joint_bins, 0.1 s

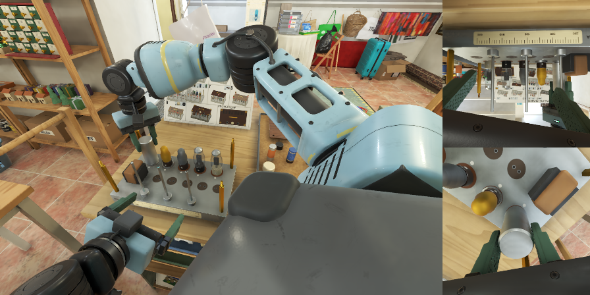R joints -44 144 59 72 111 -78 44, 614 -305 957, 0 0 -100, 25 97 0, 42. L joints 108 14 -99 117 -156 40 -129, 411 -170 954, 33 -83 -45, 94 26 20, 110. Torso joints 406. Base. Head -55 40. Camera 162 -70 1322, 44 -63 -64, -82 -57 0

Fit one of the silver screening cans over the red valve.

128 128 128 128 128 128 128 85 128 128 128 128 128 128 128 255 128 128 128 128 128 128
